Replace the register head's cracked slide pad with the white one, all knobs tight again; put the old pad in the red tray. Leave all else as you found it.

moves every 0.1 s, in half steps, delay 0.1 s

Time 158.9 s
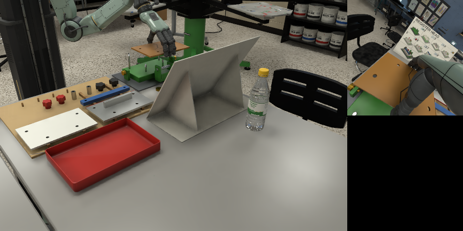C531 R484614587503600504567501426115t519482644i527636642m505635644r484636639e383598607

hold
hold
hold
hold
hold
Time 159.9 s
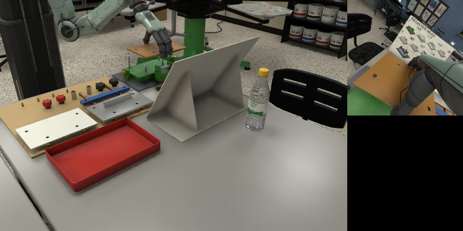C531 R481612576504600504567501426115t519482644i527636642m505635644r484636639e382598605

R474484398
R476484397
R477486396
R477488396
R476486397
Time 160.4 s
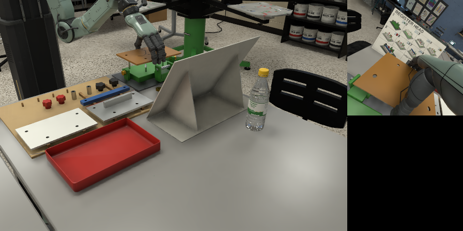C531 R474608548504600505567501426115t519482644i527636642m505635644r484636639e383598597

R476486397
R476486397t499526505i500489504m501493501
R476486397497500500500
R477486396
R476486397
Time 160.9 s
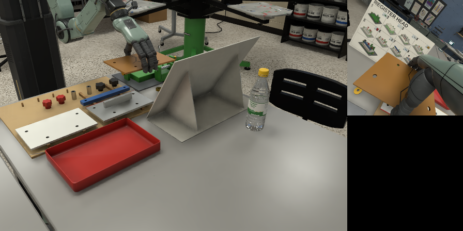C531 R468605516504600504568501426115t519483644i528637642m505635644r484636639e388593582

R476484397
R476484397
R476486397
R477486399
R477486399
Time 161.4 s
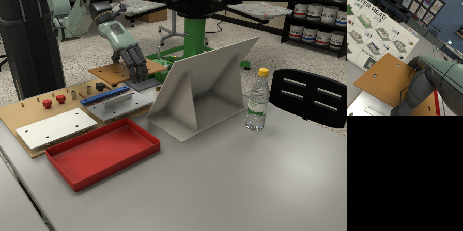C531 R462601490504600504567501426115t519483644i528637642m505635644r484636639e390587568

R477492399
R478502400
R479514405
R480524409
R479538415
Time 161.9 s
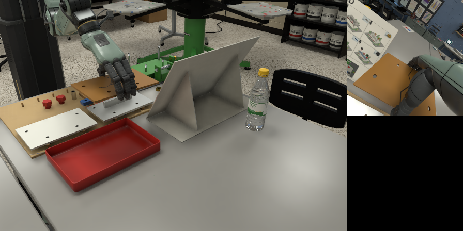C531 R456603462504600505567501426115t519483644i528637642m505635644r484636639e391577550

R482548418
R483552427
R486546437
R489538450
R493528465
